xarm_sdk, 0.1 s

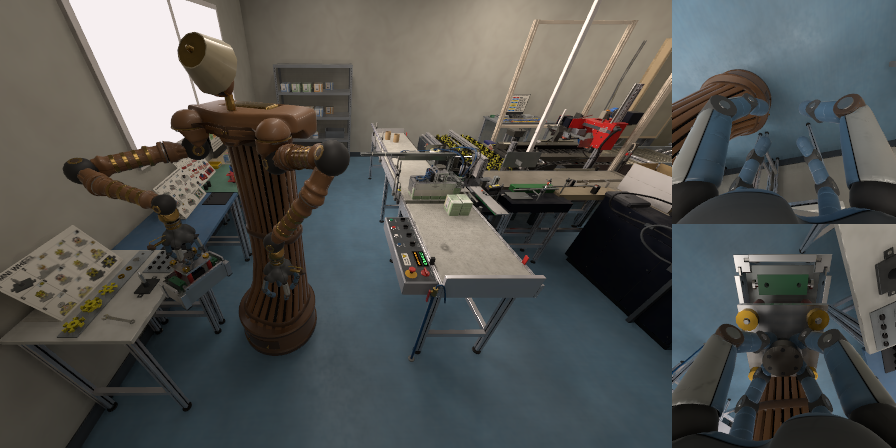R 472 -40 317, 0 0 -100, -78 -62 0, 31, tips 0 -28 177, 22 1 177, 1 23 177, -25 0 177. L 389 387 195, 0 0 -100, 61 79 0, 66, tips 0 42 179, 43 0 179, 0 -43 179, -43 0 179. Base. Camera 1003 892 1101, -76 -30 -58, -37 93 0
right.set_servo_cartesian([472.3, -39.8, 316.6, 179.9, 0.0, -51.6])
right.set_gripper_position(135)
right.move_thumb(0.0, -27.5, 176.9)
right.move_index(22.0, 0.7, 176.8)
right.move_middle(0.6, 23.1, 177.2)
right.move_ring(-25.2, 0.4, 177.2)
left.set_servo_cartesian([388.8, 387.3, 194.8, -179.9, -0.1, 142.4])
left.set_gripper_position(286)
left.move_thumb(0.0, 42.3, 178.8)
left.move_index(43.1, -0.1, 179.1)
left.move_middle(-0.1, -43.0, 178.6)
left.move_ring(-42.7, -0.1, 178.6)
base.move(0.0, 0.0, 0.0)

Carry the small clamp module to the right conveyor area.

right.set_servo_cartesian([470.0, -39.4, 328.7, 180.1, 0.2, -51.6])
right.set_gripper_position(70)
right.move_thumb(0.0, -5.2, 164.0)
right.move_index(-10.9, 0.5, 154.0)
right.move_middle(0.2, -10.9, 154.1)
right.move_ring(9.5, 0.1, 154.0)
left.set_servo_cartesian([387.1, 387.7, 195.5, -180.0, 0.0, 142.4])
left.set_gripper_position(285)
left.move_thumb(0.0, 42.4, 178.8)
left.move_index(42.8, -0.1, 179.0)
left.move_middle(-0.2, -43.1, 178.8)
left.move_ring(-43.4, -0.1, 178.8)
base.move(7.0, 48.5, 7.6)
